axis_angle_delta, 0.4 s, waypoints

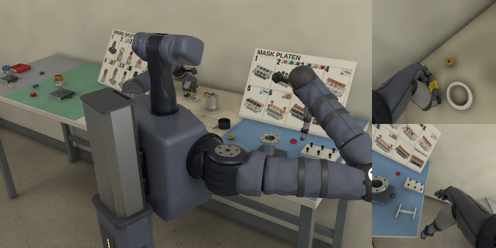R 449 -204 196, 0 0 -100, 100 0 0, 96, tips 15 -12 123, 21 106 124, 4 106 125, -13 107 122, -28 104 102. L 624 644 -4, -1 0 -100, -95 -30 1, 10, tips 17 -28 107, 18 -63 107, 6 -44 74, -10 -40 66, -22 -39 59. Base. Camera -487 -839 785, 52 72 -45, 79 -61 -5

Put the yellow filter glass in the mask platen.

right position: 0.1 0.0 0.0; thumb: 0.0 0.0 0.0
left position: 0.0 0.0 0.4; rotation: 0.01 1.00 0.04 0.3; gripper: 0.0; thumb: 0.1 -0.6 -0.2; index: 0.1 0.7 -0.2; middle: 0.0 0.0 -0.5; ring: 0.0 0.0 -0.5; little: 0.1 -0.1 -0.3
base: 0.0 0.0 0.0
